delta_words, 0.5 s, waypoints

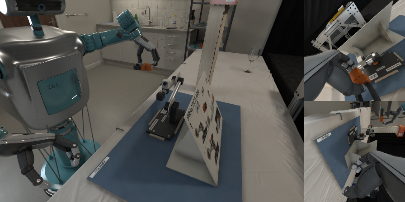R -217 347 223, 59 71 -38, 54 0 84, 55, tips 16 12 124, 21 82 125, 5 81 125. L -20 255 751, 0 100 0, -97 0 26, 46, tips 16 -16 124, 21 -77 125, 4 -77 125. Base. Camera 558, 1 53 85, 100 -1 0

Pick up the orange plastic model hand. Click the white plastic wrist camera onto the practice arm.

R open 1t500499500i500500500m500501500 L right 15 down 15 near 52 ccw 33 close 15t502475495i499516497m500508498 B500500500
